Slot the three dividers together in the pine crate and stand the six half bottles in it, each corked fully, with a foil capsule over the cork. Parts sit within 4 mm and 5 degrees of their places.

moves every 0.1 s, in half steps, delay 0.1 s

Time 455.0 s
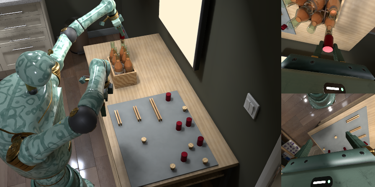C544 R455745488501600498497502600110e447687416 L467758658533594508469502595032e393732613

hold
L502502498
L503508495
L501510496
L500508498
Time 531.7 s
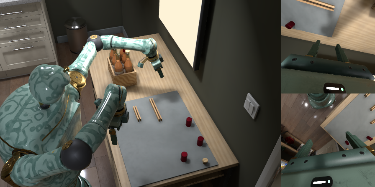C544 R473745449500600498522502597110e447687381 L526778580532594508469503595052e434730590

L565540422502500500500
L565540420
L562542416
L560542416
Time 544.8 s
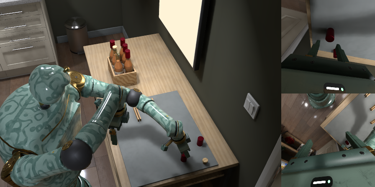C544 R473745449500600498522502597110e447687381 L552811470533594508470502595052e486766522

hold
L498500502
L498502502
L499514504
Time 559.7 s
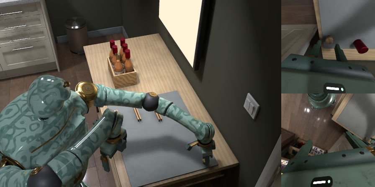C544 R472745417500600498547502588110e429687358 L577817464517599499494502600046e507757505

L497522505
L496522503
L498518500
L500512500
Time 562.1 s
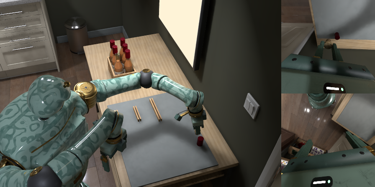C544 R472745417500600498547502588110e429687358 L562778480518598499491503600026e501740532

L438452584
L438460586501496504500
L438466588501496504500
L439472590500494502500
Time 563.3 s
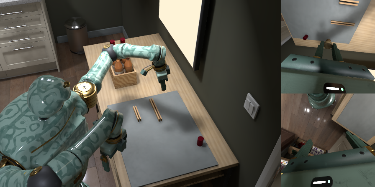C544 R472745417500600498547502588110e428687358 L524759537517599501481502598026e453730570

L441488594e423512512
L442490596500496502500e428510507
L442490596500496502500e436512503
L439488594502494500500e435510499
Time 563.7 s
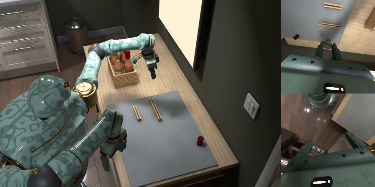C544 R472745417500600498547502588110e428687358 L512757557517599501478503598026e436732573

L437488592502494500500e438508497
L437490592e453510496
L439492594500496502500
L440494596502494502500
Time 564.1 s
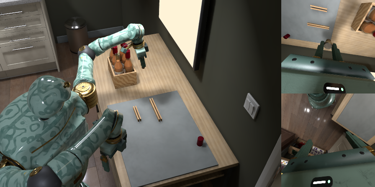C544 R472745417500600498547502588110e428687358 L498755577517598501475503597026e423735572

L439496594
L437496590502496500500
L432496587500494500500
L429500583
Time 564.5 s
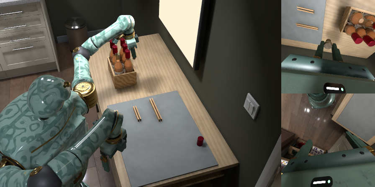C544 R472745417500600498547502588110e429687358 L485754597517599502472503596026e416736571

L427504580
L428510574502498502500
L434514564
L447522546502498500500
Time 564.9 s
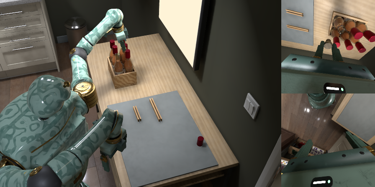C544 R472745417500600498547502588110e428687358 L470755614517599502470503595026e412737570

L462530527
L480530514
L493524505
L498514500
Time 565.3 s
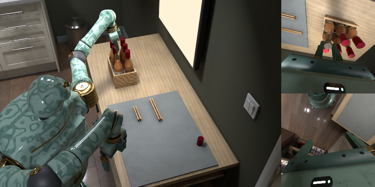C544 R472745417500600498547502588110e428687358 L461761621517599503470503595026e411742570

hold
hold
hold
L500500498
L499504496
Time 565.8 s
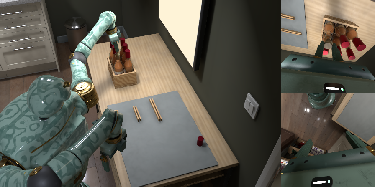C544 R472745417500600498547502588110e428687358 L461762622517599503470502595026e411743569

L499506494
L500508498
L498510500
L500510500
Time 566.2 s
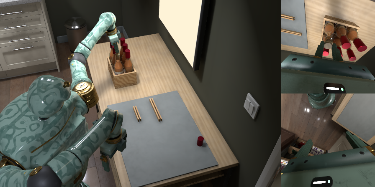C544 R472745417500600498547502588110e429687358 L461764621517599503469502595026e410744569

L500508500
L500508500
L498510498
L498510498
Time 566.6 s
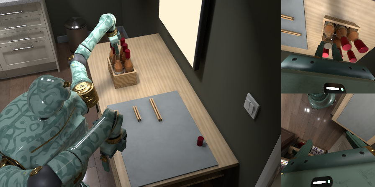C544 R472745417500600498547502588110e429687358 L461766621517599503469502595026e410746569

L500510500
L502510500e508518499
L500510498e506518499
L500510498e500510498
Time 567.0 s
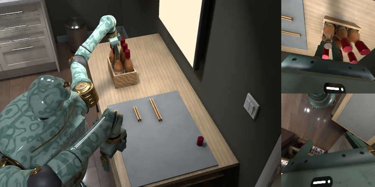C544 R472745417500600498547502588110e429687358 L461768621517599503469502595026e411749569

L498508500
hold
hold
hold
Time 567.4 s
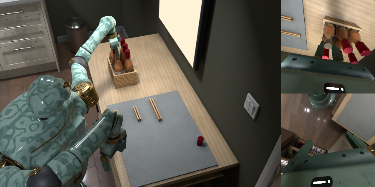C544 R472745417500600498547502588110e429687358 L461769621517598503470502595026e411750568

hold
L500500500
hold
hold
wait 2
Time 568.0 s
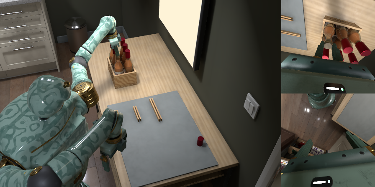C544 R472745417500600498547502588110e429687358 L461769621517599503469502595026e411749568

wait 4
L500500500500500500520
hold
hold
hold
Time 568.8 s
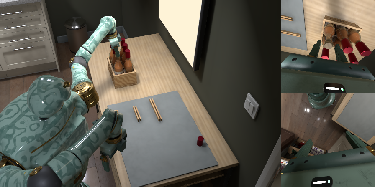C544 R472745417500600498547502588110e428687358 L461769621517599503469503595046e411749568

L500492498
L502482498
L512474490
L533468478
L554470462
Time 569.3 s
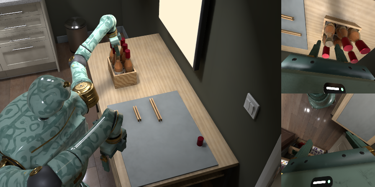C544 R472745417500600498547502588110e429687358 L462766620517599503469502595046e410746569

L572482445e517486507
L580494435500500500500
L583502431
L582508425e528492507
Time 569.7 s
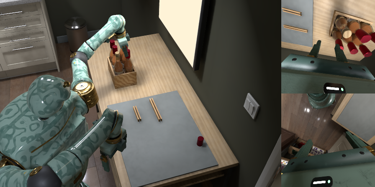C544 R472745417500600498547502588110e429687358 L476762609516599503469502595046e413742570

L580514421e532500507
L579516419e540502507
L578516421e542498507
L575518420e546496506
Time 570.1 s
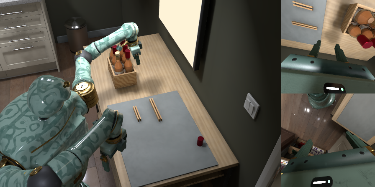C544 R472745417500600498547502588110e429687358 L494765593516599504469502595046e420741572

L573522418e552496505
L571526419500500500506e553502503
L573528418e563496501
L571528420e567494498
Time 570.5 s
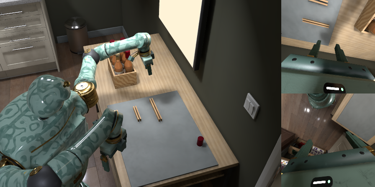C544 R472745417500600498547502588110e428687358 L510770575516599504469501595053e431740573

L571528419e568496496
L567530419e570498492
L567532417e569494488
L567532419e574490483
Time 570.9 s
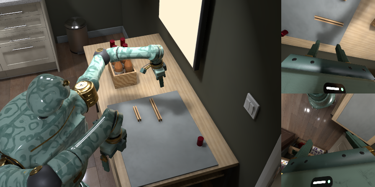C544 R472745417500600498547502588110e429686358 L525776558516599504469501595052e446739572

L567532419e577488478
L567532419e580486472
L567532419e581486465
L565532422
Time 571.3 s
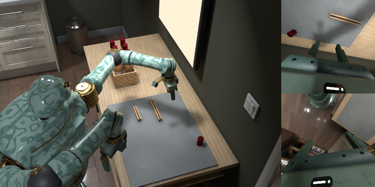C544 R472745417500600498547502588110e428687358 L539784540515599504469501595052e463736567

L565534420
L563536420
L563538420
L563540420
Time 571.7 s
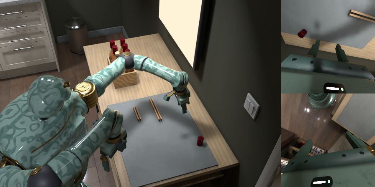C544 R472745417500600498547502588110e428687358 L553792523515599504469501595052e480735557

L563540422e572500426
L562544426
L561546428
L548550441
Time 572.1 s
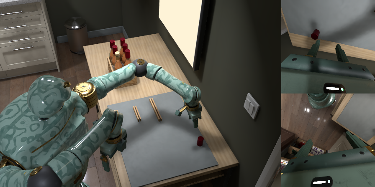C544 R472745417500600498547502588110e428687358 L567801506515599503469501595052e496735541

L539546457
L524538477
L510530490
L502518498
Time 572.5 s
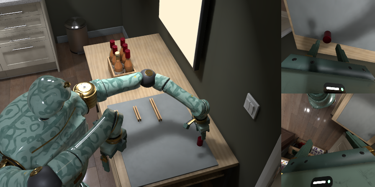C544 R472745417500600498547502588110e428687358 L575811496515599504469501595052e503740528

L500508502
hold
hold
hold
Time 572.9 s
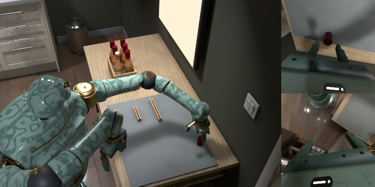C544 R472745417500600498547502588110e428687358 L575814496516599503469502595052e504741527

L500508500
L500520498500498500500
L500530498
L498530498
L498524498500500498500
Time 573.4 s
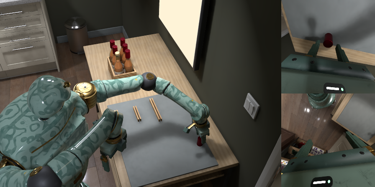C544 R472745417500600498547502588110e428687358 L576818496516599504468502595052e504743526

L500516498
L500508500
hold
hold
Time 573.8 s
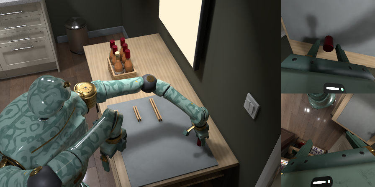C544 R472745417500600498547502588110e428687358 L576822495517599503468502595052e504745525

L498498500500500500460
L500498500500500500460
L500498500500500500460
hold
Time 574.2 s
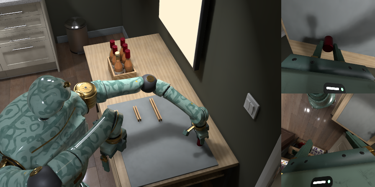C544 R472745417500600498547502588110e428687358 L576822495517599503468502595032e504745525

L498498500
L498484500
L498466502
L489444508
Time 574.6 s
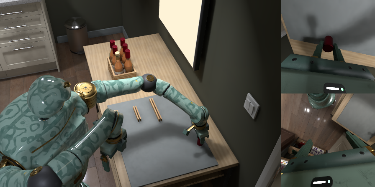C544 R472745417500600498547502588110e428687358 L575820495517599504469502595032e504744525

L478428516
L463422533500498500500
L449424547500496502500
L439430559500496502500
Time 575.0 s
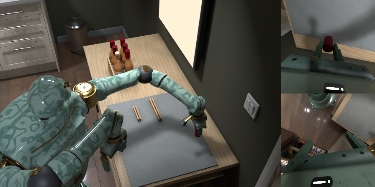C544 R472745417500600498547502588110e428687358 L570805500518598504468502595032e500738534

L432438565500496502500
L431446569500494502500
L430452573500494502500
L430454575500496502500
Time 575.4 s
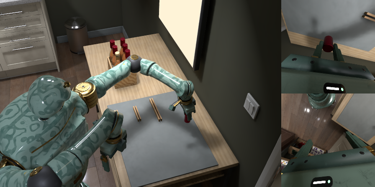C544 R472745417500600498547502588110e428687358 L556792514518598504464502593032e487734551

L431458579500496502500
L433458581500494502500
Re500500498 L433462579501494504500e424514540
L433464581501494504500e423520534
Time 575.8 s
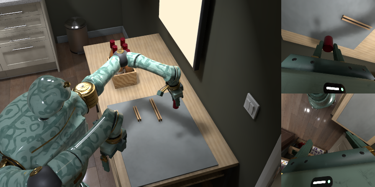C544 R472745417500600498547502588110e428687358 L542783531517598505461502592032e470735563

L433466583500494502500
L433466583500494502500
L433466583500494502500
L431466583e425516515
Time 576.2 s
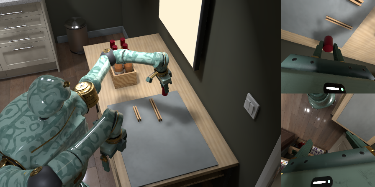C544 R472745417500600498547502588110e429687358 L528775549517598505457502590032e453739570

L431468583500496502500e430516508
L431468583500494502500e430508506
L431466581500494502500e434500504
L429464581500494502500e435498501
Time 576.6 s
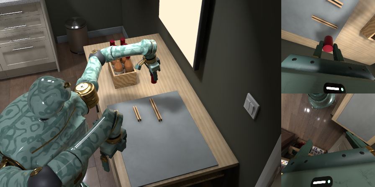C544 R472745417500600498547502588110e429688358 L513769567516599506454502589032e438742572

L429466583500494502500e445494499
L429470583500494502500e447498497
L431472581502494500500e453496496
L431472579502494500500e457490495
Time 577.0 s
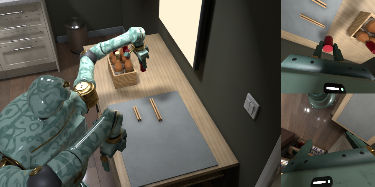C544 R472745417500600498547502588110e429687358 L498762584516599506451502587032e425741572

L431472579500494502500e459474495
L427472582e462476494
L427472582502496500500e473488495
L425476580502494500500e479494496
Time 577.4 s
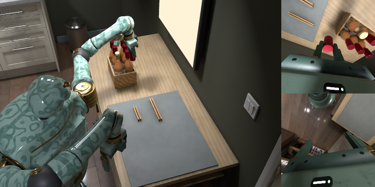C544 R472745417500600498547502588110e429687358 L484756601515599506448502585032e416737571

L422480577e479486496
L427488568e481488495
L434498554502498500500e483500495
L452512539
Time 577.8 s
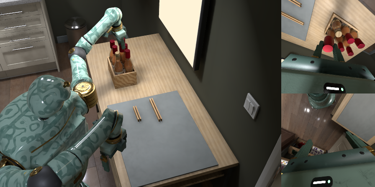C544 R471745417500600498547502588110e429687358 L468752617515599507446502584032e412735570

L468520524
L484524511
L494522503
L500512500
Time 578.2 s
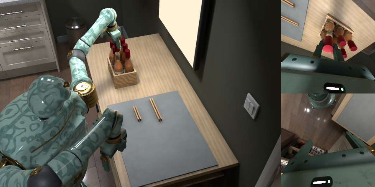C544 R472745417500600498547502588110e429687358 L462757621515599508445502584032e410739570

hold
hold
L498504500
L494508501
L496510501
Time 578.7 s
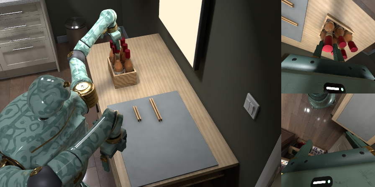C544 R472745417500600498547502588110e429687358 L462758621515599508445502584032e410740569

L498508500
L500506500
L498506500
L498508500
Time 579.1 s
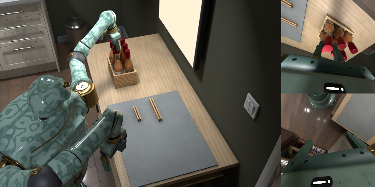C544 R472745417500600498547502588110e429687358 L461760622515599508445502584032e410742569

L498508500
hold
hold
hold
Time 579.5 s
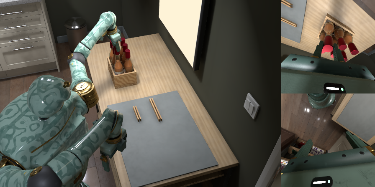C544 R472745417500600498547502588110e429687358 L461762622515599508445502584032e410743569

L500510498
L500520498e504520499
L498526498e504528497
L498530500e503532495
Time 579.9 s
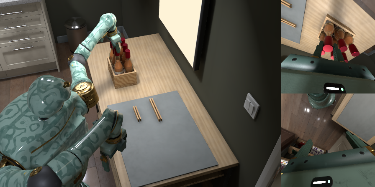C544 R472745417500600498547502588110e429687358 L461765621515599508445502584032e410745569

L498532500
L498530500
L498522500
L498514498500498502520
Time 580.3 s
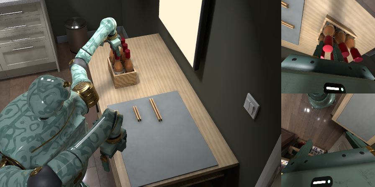C544 R472745417500600498547502588110e429687358 L461771622516598508445502584032e410752568

L500508498
L500502500500500500500
hold
L500496500
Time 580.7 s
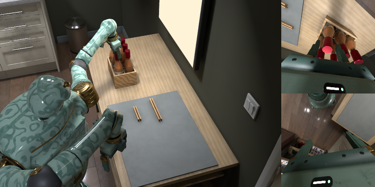C544 R472745417500600498547502588110e429687358 L461773621515599508445502583052e410753567

L498484498
L500470498
L499450496
L499432494e495448507
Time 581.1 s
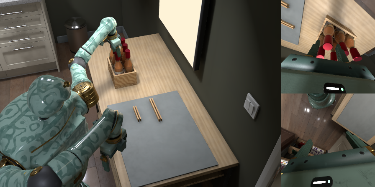C544 R472745417500600498547502588110e429687358 L461768621515599508445502583052e410750568

L497424482
L493428471
L489442461
L488460457e470466489
